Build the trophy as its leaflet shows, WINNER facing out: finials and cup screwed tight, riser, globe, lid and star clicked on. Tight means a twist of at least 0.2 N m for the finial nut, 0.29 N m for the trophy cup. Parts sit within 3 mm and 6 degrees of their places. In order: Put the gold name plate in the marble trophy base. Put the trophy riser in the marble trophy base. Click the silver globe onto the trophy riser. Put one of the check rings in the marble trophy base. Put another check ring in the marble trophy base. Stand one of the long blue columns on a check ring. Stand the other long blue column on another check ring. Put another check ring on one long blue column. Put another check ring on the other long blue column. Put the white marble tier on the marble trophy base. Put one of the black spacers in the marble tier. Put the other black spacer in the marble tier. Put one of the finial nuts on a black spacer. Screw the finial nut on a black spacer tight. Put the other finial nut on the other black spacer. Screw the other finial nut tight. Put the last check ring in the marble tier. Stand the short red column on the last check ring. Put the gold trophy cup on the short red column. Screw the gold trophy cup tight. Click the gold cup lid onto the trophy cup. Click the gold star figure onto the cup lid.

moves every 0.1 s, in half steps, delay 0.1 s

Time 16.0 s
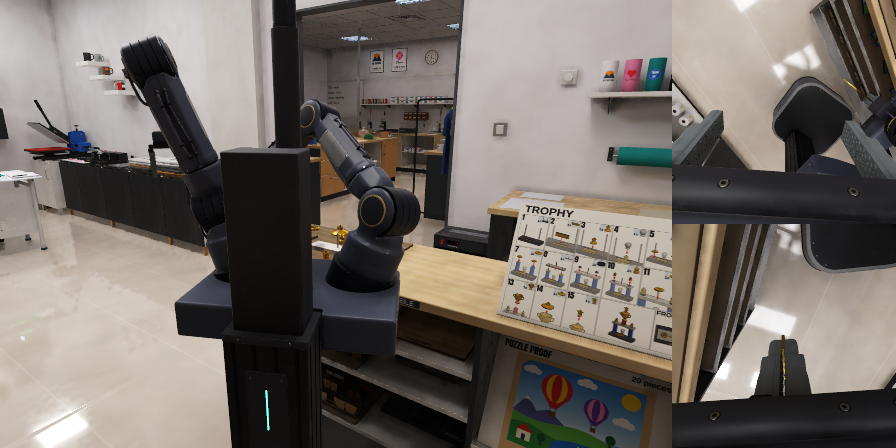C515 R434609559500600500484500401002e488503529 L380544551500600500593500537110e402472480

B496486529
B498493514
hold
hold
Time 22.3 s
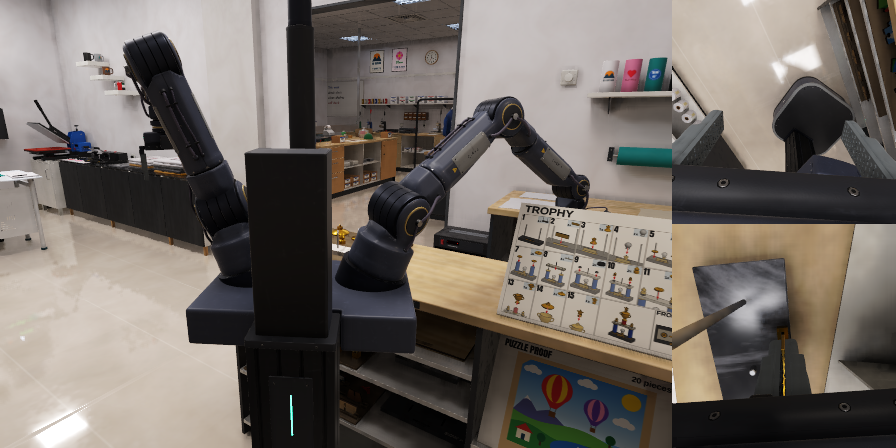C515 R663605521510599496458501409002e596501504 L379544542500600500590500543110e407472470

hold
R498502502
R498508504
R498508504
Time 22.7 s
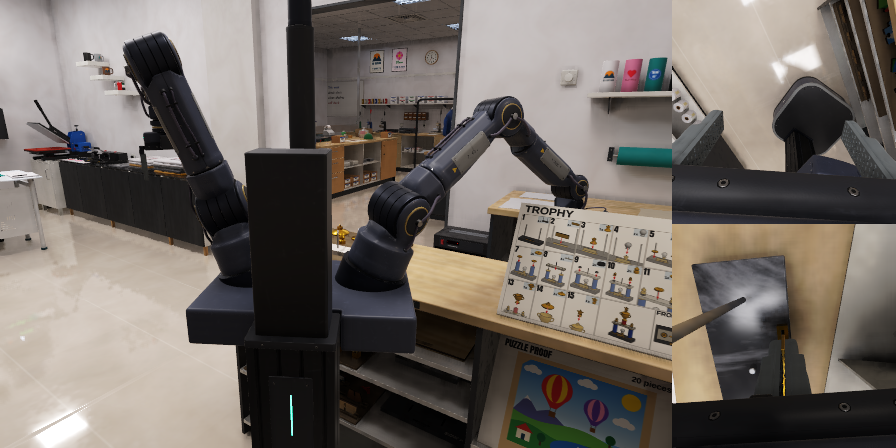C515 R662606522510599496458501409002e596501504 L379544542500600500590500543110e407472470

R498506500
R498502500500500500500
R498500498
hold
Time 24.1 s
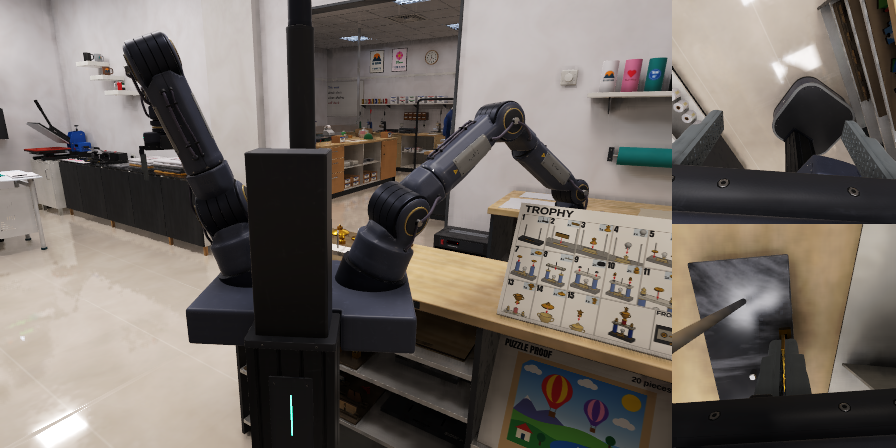C515 R663608522508600496459500409002e598504505 L379544542500600500590500543110e407472470

hold
R500490498
R500480498
R500482498
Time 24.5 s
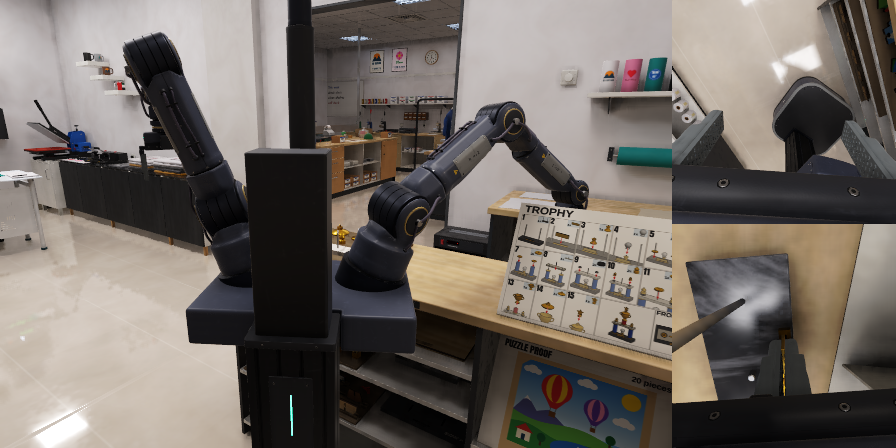C515 R663608522508600496459500409002e598504505 L379544542500600500590500543110e407472470

R498492498
hold
hold
R496500498500502498500
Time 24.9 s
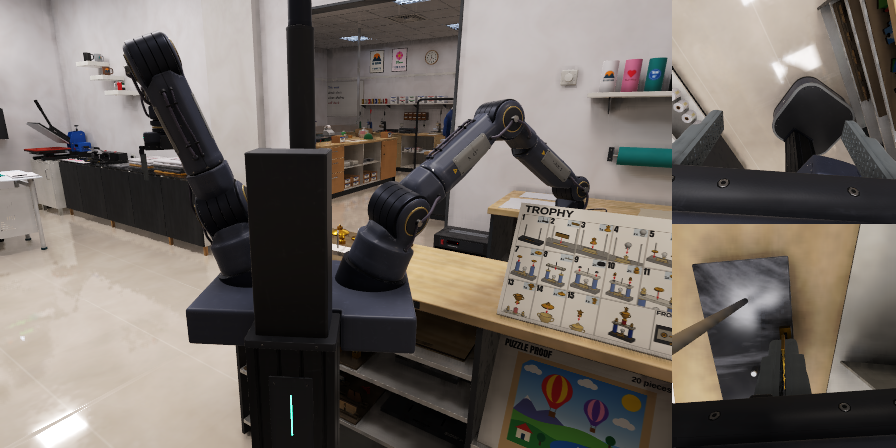C515 R663606522509600496459500409002e597503505 L379544542500600500590500543110e407472470

R496502498
R496504498
R496506498
R498510498
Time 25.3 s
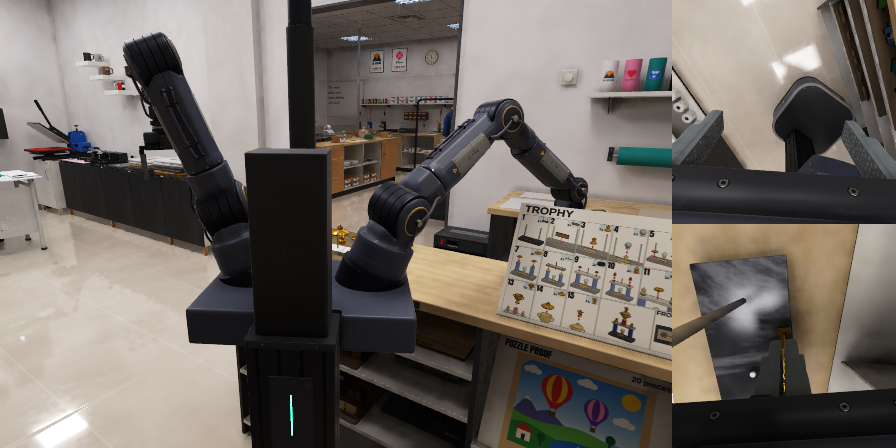C515 R663607522509599496458500409002e597502505 L379544542500600500590500543110e407472470

R498512498
hold
hold
hold
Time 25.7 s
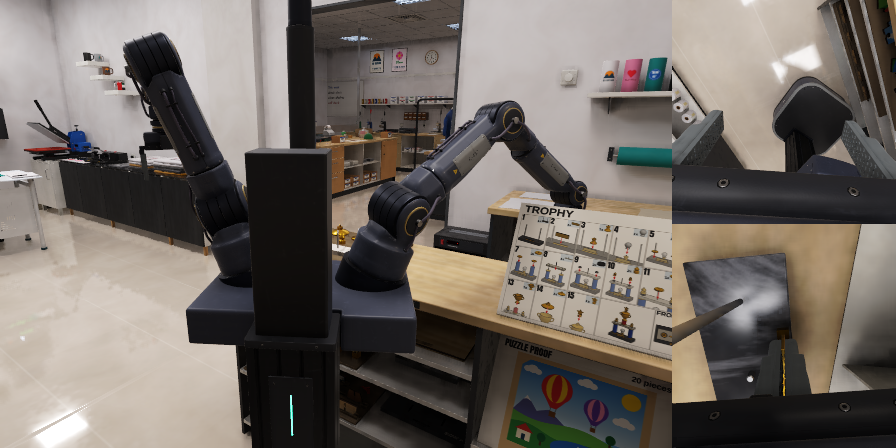C515 R662609522509599496458500409002e597503505 L379544542500600500590500543110e407472470

R496498500
R494498501502500502500
R494502499503500506500
R498508498505500511500
R498512498507500513500
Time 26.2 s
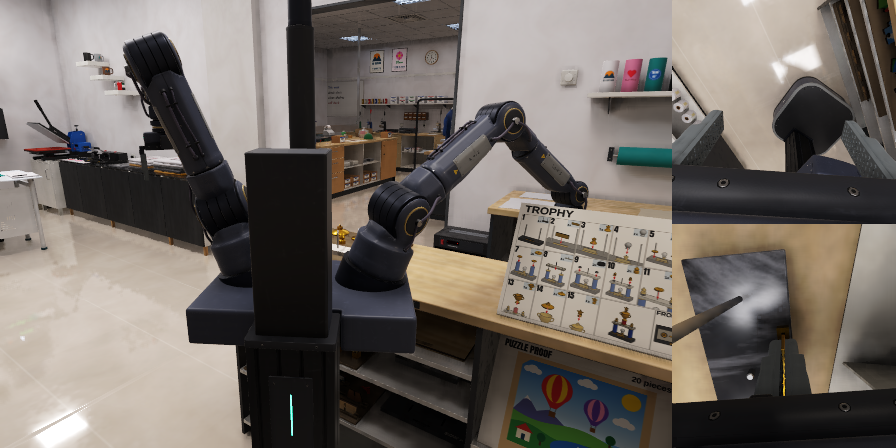C515 R662610522505600498458500409002e599505504 L379544542500600500590500543110e407472470

R498514498507500513500
R498510498
R500508500
hold
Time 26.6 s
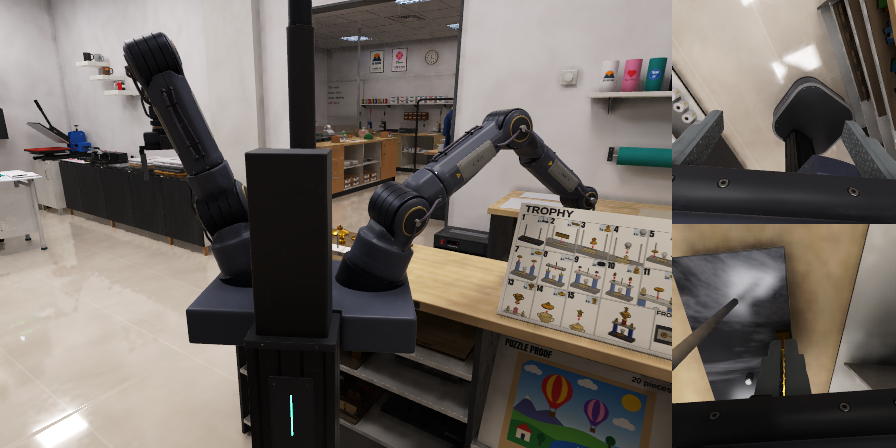C515 R662612522499600501458501409002e601508503 L379544542500600500590500543110e407472470

hold
hold
R498502500500500500516
hold
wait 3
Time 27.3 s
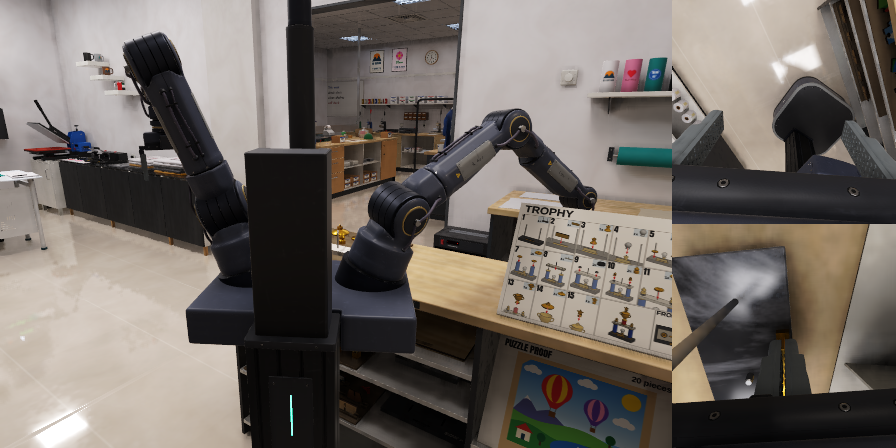C515 R662612522500600500458500409006e601508503 L379544542500600500590500543110e407472470

R500500498
R500492498
R498468498
R496438500500498500500
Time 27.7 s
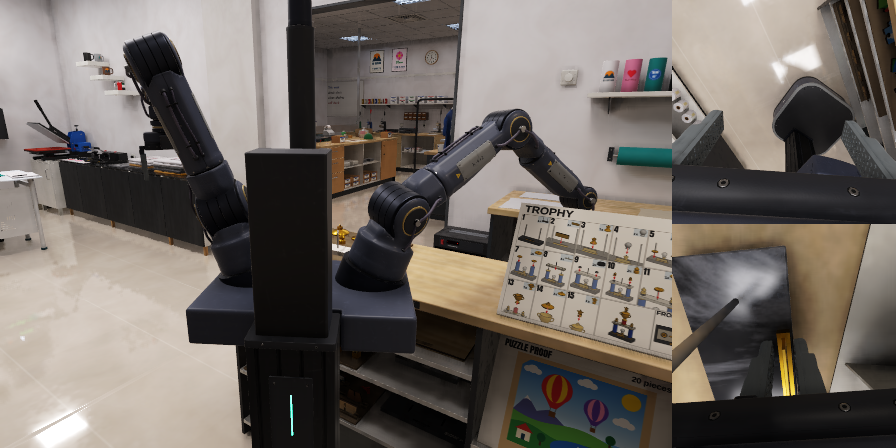C515 R662612522499600500458500409018e601508503 L379544542500600500590500543110e407472470

R492410499500494500500
R488398501500488500500
R479394506500484500500
R469394513500480500500
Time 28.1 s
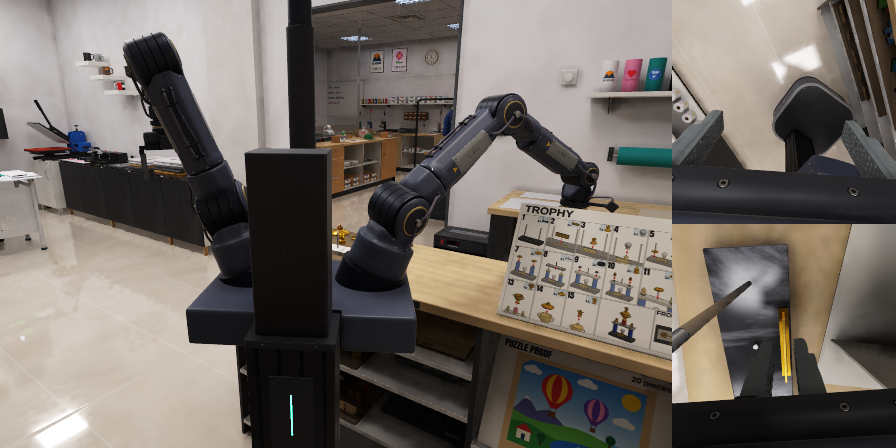C515 R661594523500600501463500407018e596499501 L379544542500600500590500543110e407472470

R454400524500476500500
R441410531500476500500
R424422537500476502500
R414438540500478502500
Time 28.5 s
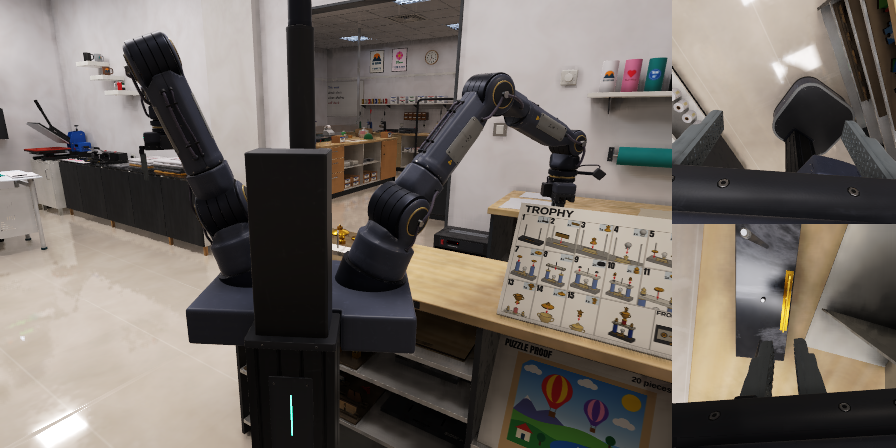C515 R651574528500600501479501402018e586488497 L379544542500600500590500543110e407472470

R403456547500478500500
R399470551500478500524
R399480551500476500500
R401488549500476502500
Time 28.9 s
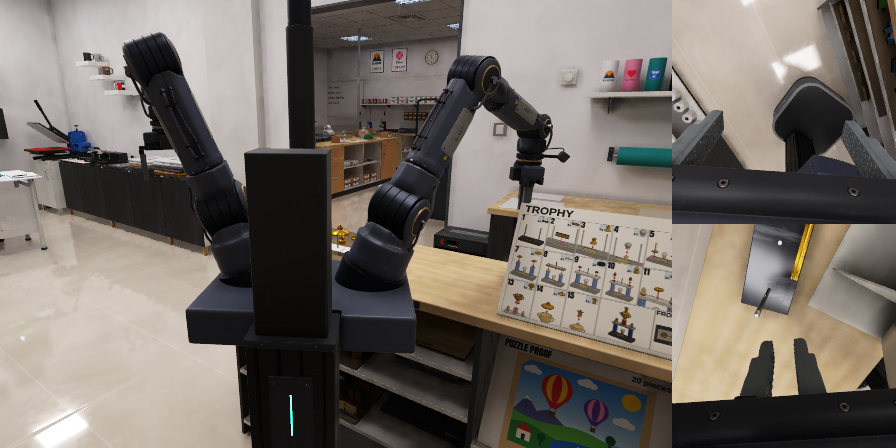C515 R631566538500600501495501400018e576479491 L379544542500600500590500543110e407472470

R400496545500476502500
R398500543500478500500
R392502542500478500500
R390504540500476500500
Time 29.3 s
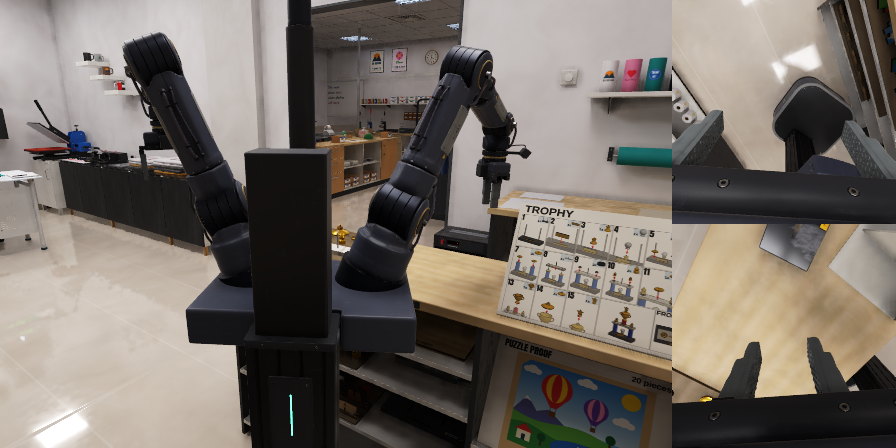C515 R610565548500600500511500401042e570476488 L379544542500600500590500543110e407472470

R390508536500476502500
R394510535500478502500
R395514533500478502500
R397518529500476500500
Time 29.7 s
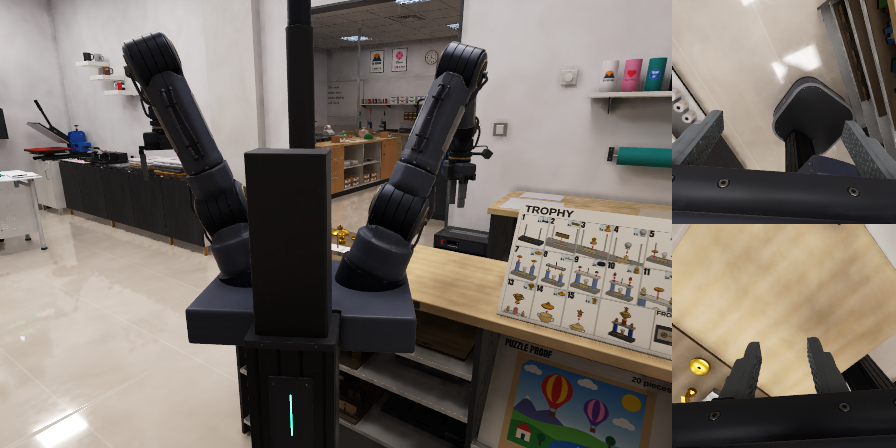C515 R587567556500600500528500404042e568474488 L379544542500600500590500543110e407472470

R397522527502476500500
R393524526502478500500
R391524524500478502500e497508534
R391524524500476502500
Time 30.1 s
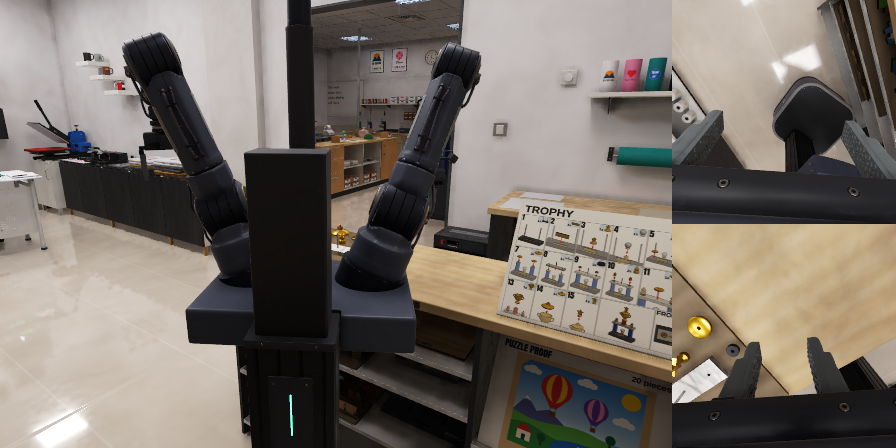C515 R566572561500600500543500410042e566475492 L379544542500600500590500543110e407472470

R392526520500476500500
R386532518502476500500
R393536510500478500500
R395540509500478502500
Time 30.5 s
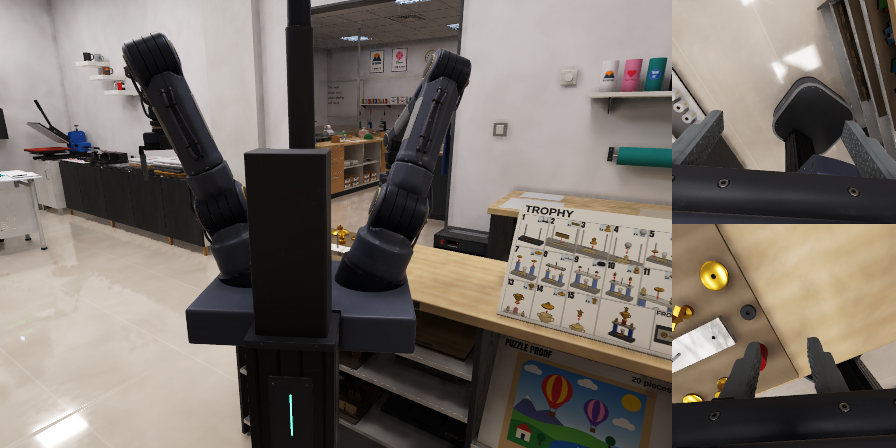C515 R543578566500600500558500419042e563477502 L379544542500600500590500543110e407472470

R395542507500476502500
R395544505502476502500
R397542505502478500500
R399540505502478500500
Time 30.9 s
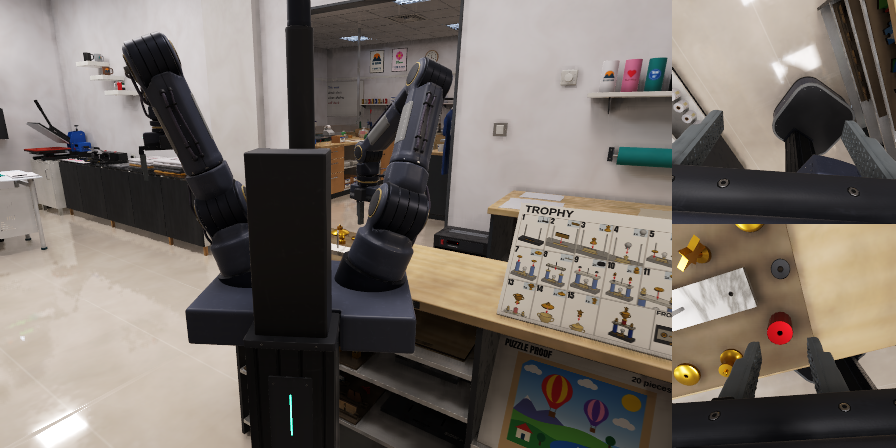C515 R521587567500600500571500429042e556480514 L379544542500600500590500543110e407472470

R399542505500478500500
R399546503500478502500e444534561
R405548503500482502500e443536557
R421546505502486500500e444536547
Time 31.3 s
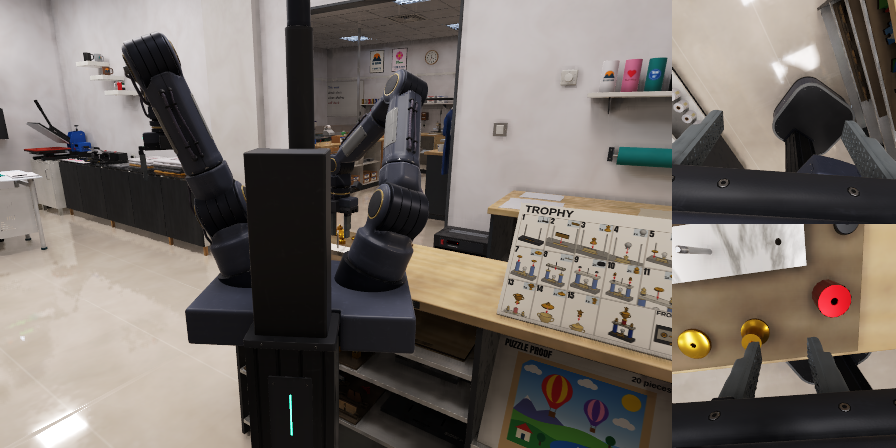C515 R499597568500600499581500441042e544485527 L379544542500600500590500543110e407472470

R449540503
R476534502
R496520500500500502500
R502506498
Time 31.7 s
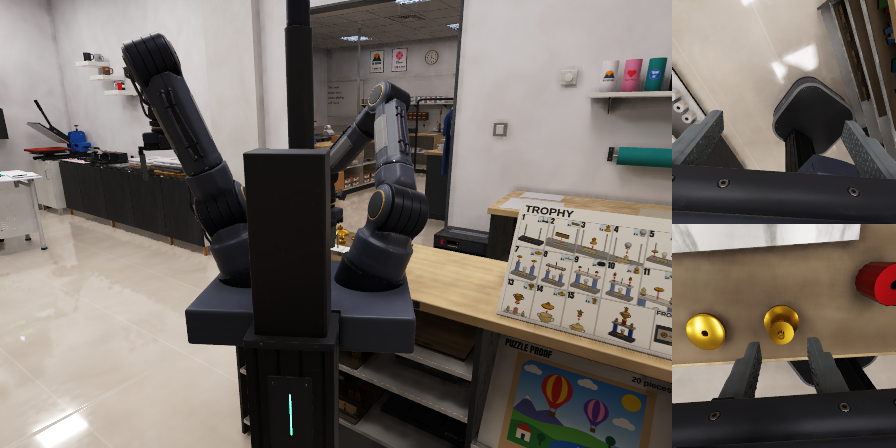C515 R490605569500600500584500445042e535492535 L379544542500600500590500543110e407473470

hold
hold
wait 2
R504498498
R504500496
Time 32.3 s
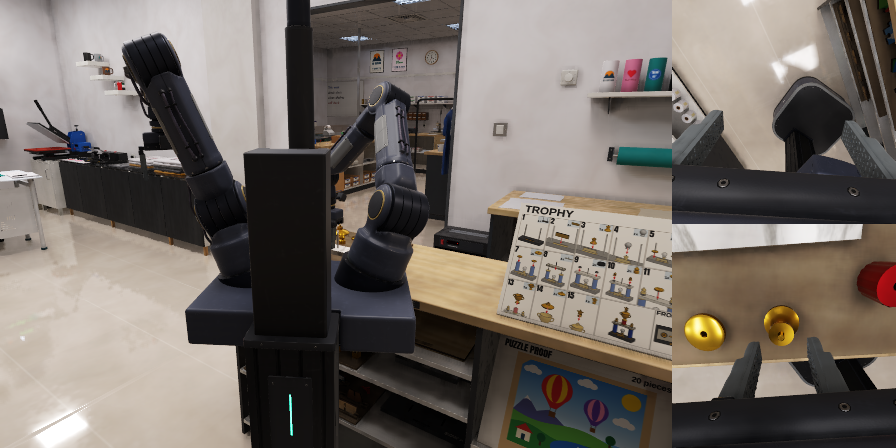C515 R490605569500600500584500445042e535492535 L379544542500600500590500543110e407473470

R504500496
hold
hold
R501516506
R503532512502500500500
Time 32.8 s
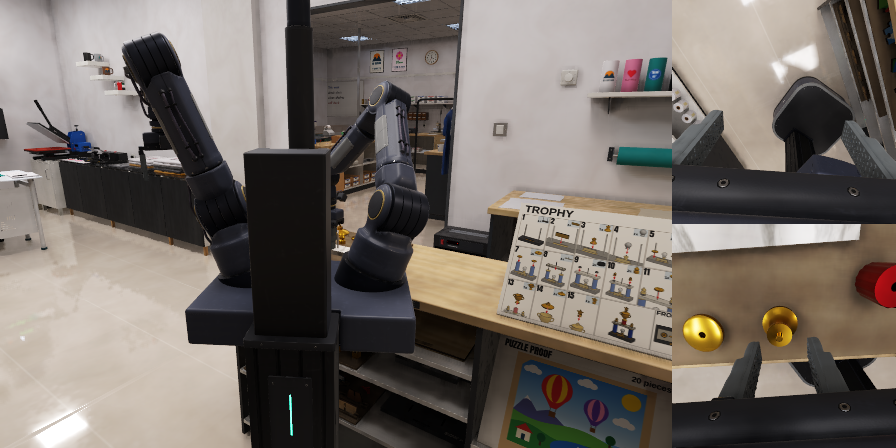C515 R491605569500600500584500445042e535492535 L379544542500600500590500543110e407473470

R503542510
R502542504
R500536498
R502526498
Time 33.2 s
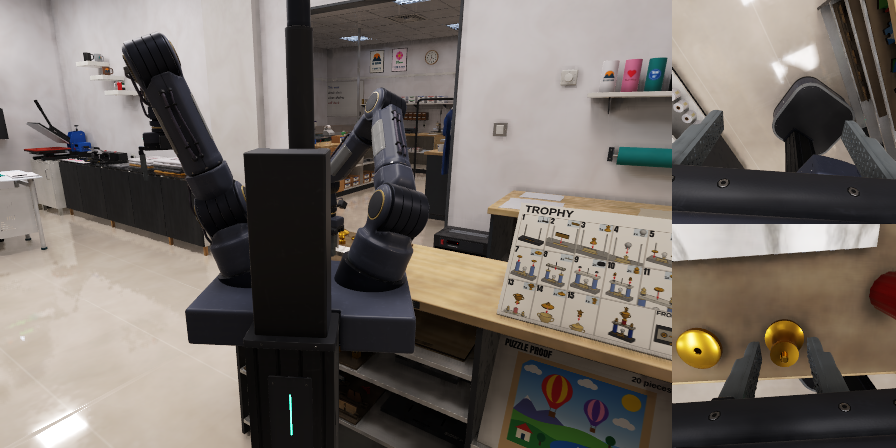C515 R491614572500600500584500445042e532497540 L379544542500600500590500543110e407473470

R502514496
R502504498
hold
R502498498500500500460
R502498498500500500460
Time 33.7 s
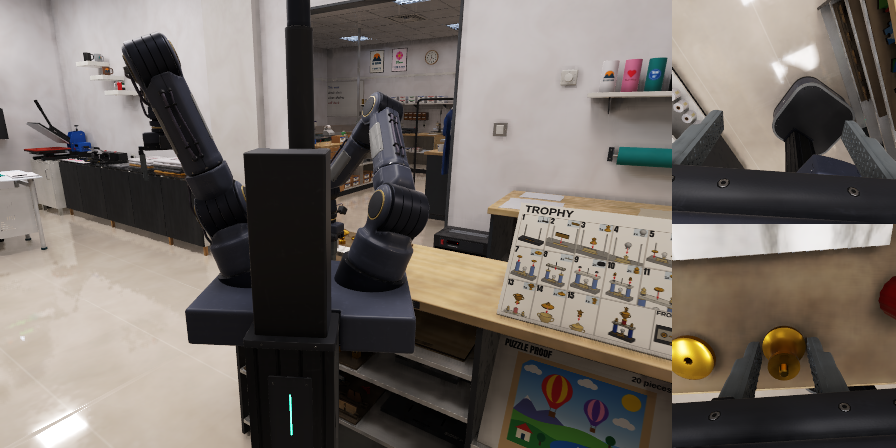C515 R491617571500600500583501445042e531498541 L379544542500600500590500543110e407473470

R500498498500500500460
R500498498500500500460
hold
hold
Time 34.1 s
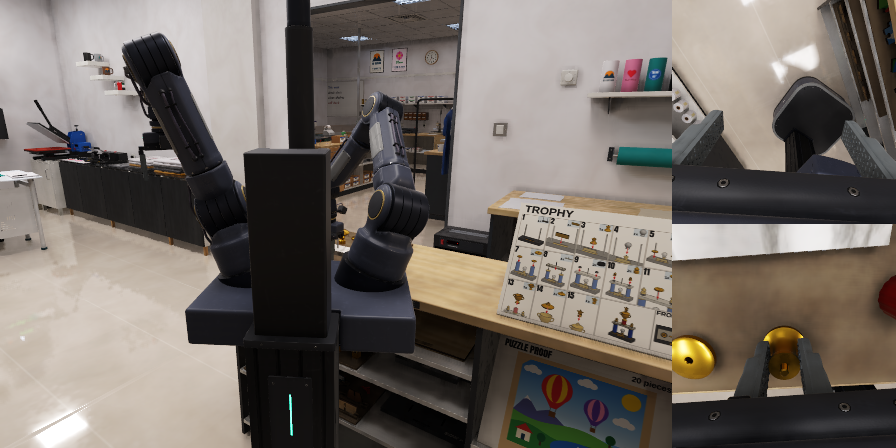C515 R491617571500600500583500445025e531498541 L379544542500600500590500543110e407473470

R502496498
R502476500
R502454500
R500446500
R500454498
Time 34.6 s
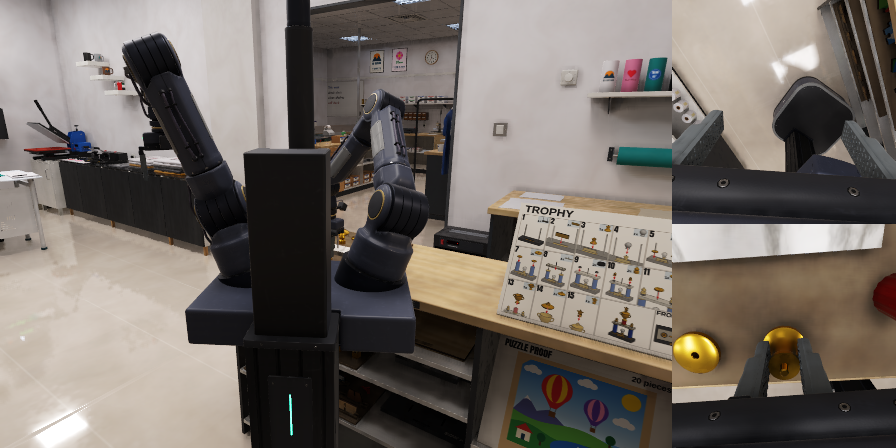C515 R491612572500600500583500445025e532496539 L379544542500600500590500543110e407473470

R500474498
hold
hold
hold
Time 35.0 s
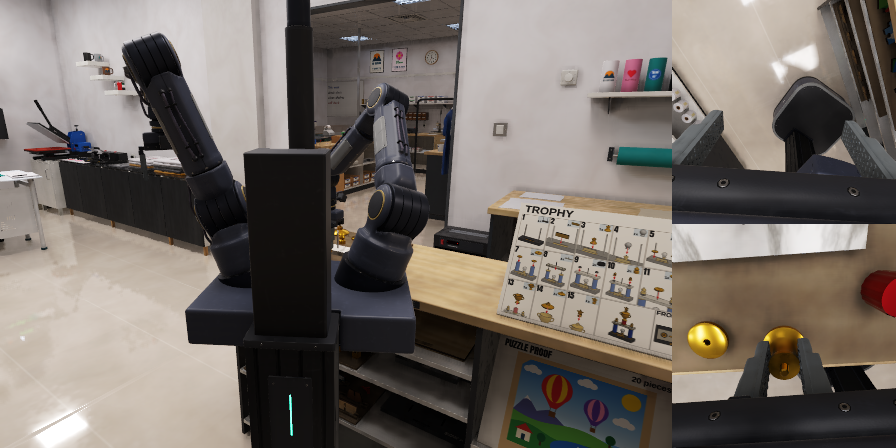C515 R490606572500600500584500445025e534493536 L379544542500600500590500543110e407473470

R521480494
R545462490
R574452485
R596452479e575464451
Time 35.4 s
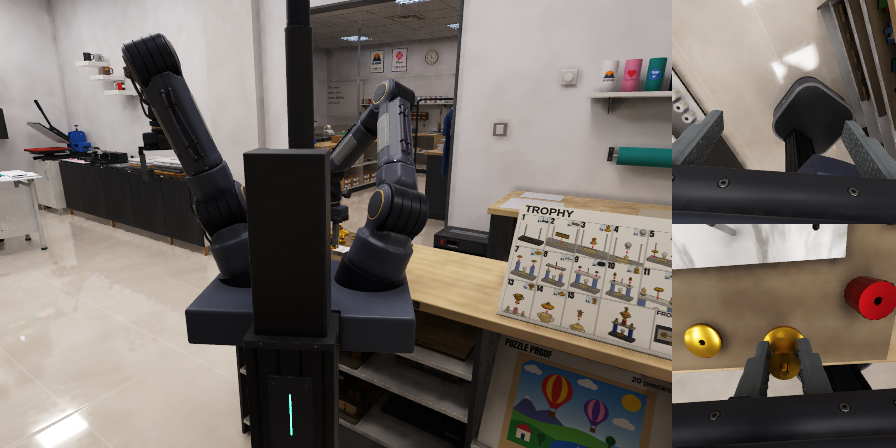C515 R496602571500600501583501445025e538490533 L379544542500600500590500543110e407473470

R609458474e579468443
R609464472
R611466474
R611464476500498498500
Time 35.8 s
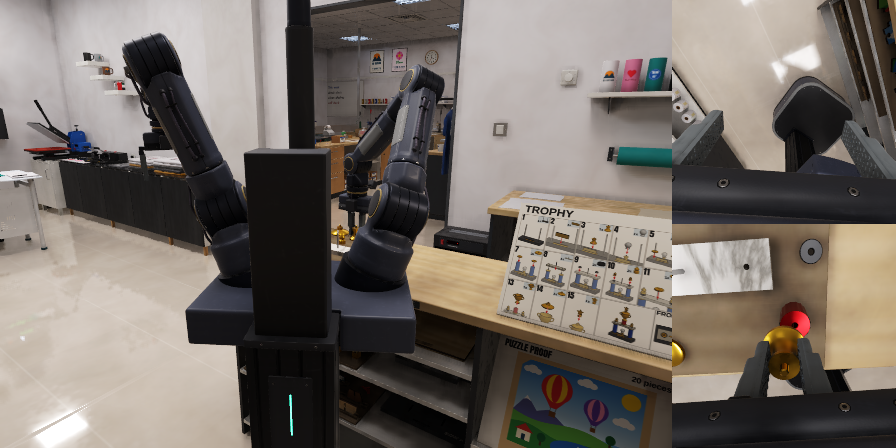C515 R518593566499600501583501445025e553483521 L379544542500600500590500543110e407472470

R613462474
R611460470
R611464472
R611468474498500500500
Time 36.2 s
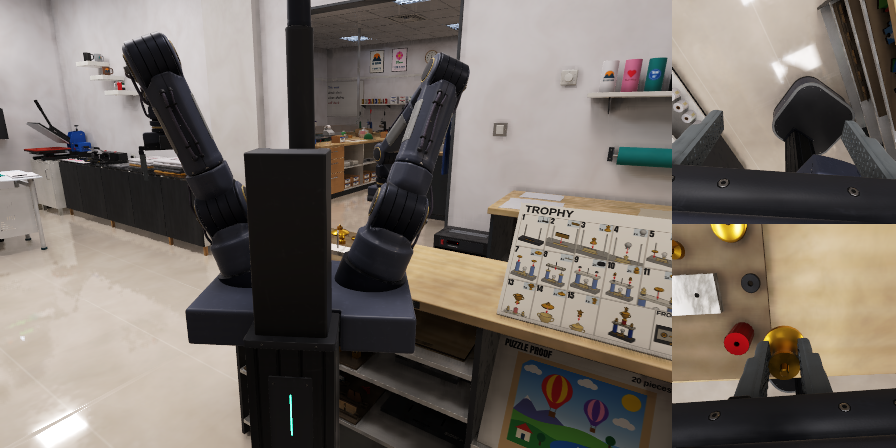C515 R541586561500600501584501446025e563478506 L379544542500600500590500543110e407472470

R613468476
R613468474500498500500
R613466472
R607464472
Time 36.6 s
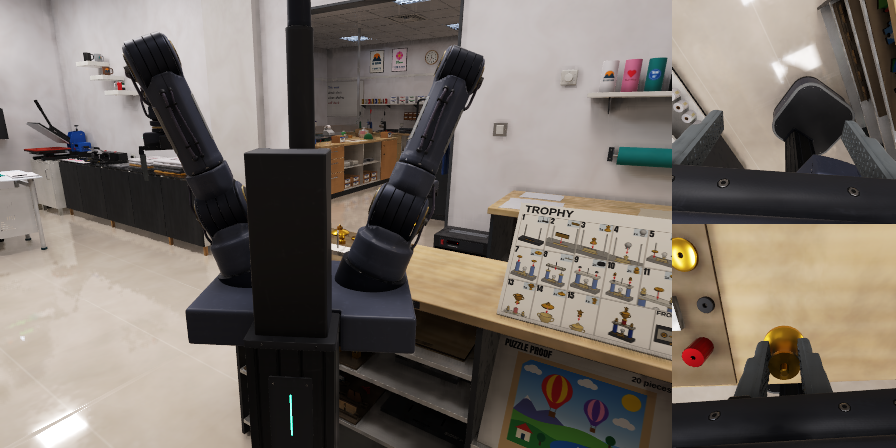C515 R564579556499600501584501447025e568476493 L379544542500600500590500543110e407472470

R607464472
R609466474
R605466473
R607462472
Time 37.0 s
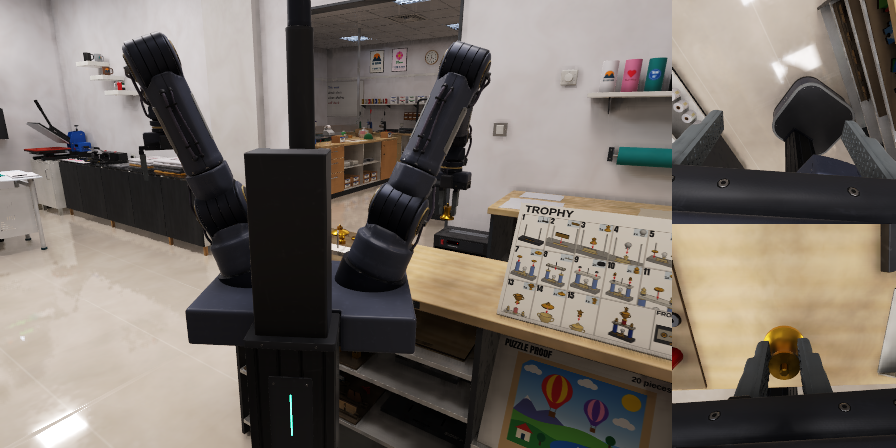C515 R586572551499600501585501447025e569475485 L379544542500600500590500543110e407472470

R607460472
R607462474500498500500
R611464474
R607470474
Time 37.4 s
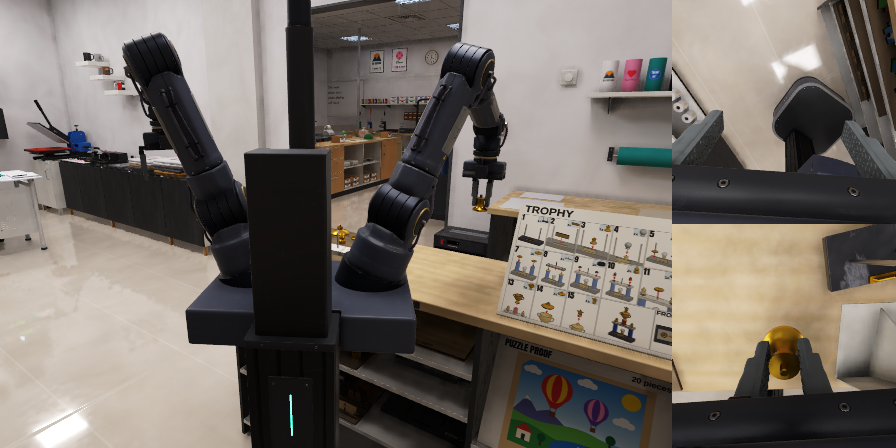C515 R609564545499600501585501447025e570475484 L379544542500600500590500543110e407472470

R607480474498500498500
R611486472
R609500474
R609516474e554540527
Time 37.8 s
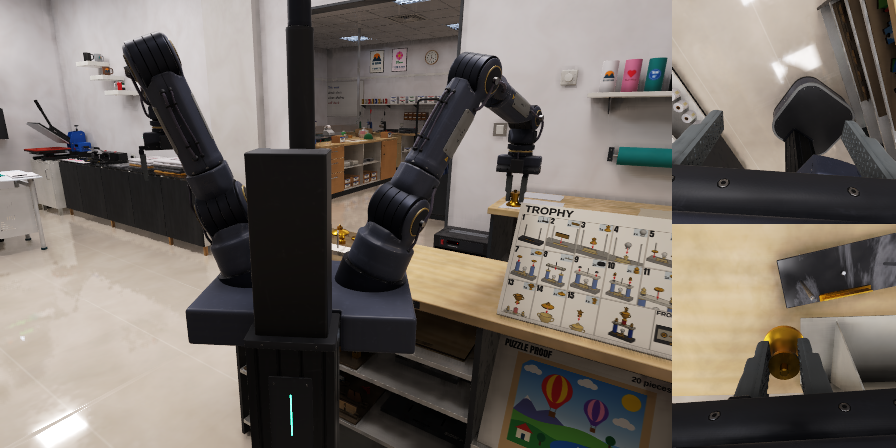C515 R631560540499600500585500448025e575479489 L379544542500600500590500543110e407472470

R602544477500498500500
R590568480
R572590486
R551602491
